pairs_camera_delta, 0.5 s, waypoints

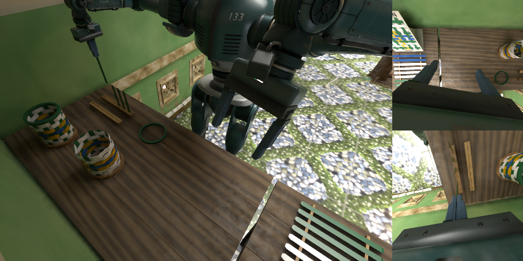R -474 -363 882, -2 67 74, -58 59 -56, 0. L 75 8 344, -32 80 50, -64 -57 51, 90. Base. Camera 732, 2 -68 -74

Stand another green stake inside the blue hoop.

R: position x=+6 y=+1 z=-33 rotation rx=+0.0 ry=-3.8 rz=-4.1 | L: position x=+0 y=-1 z=-1 | base forward=+0 left=+0 turn_left=+0.0
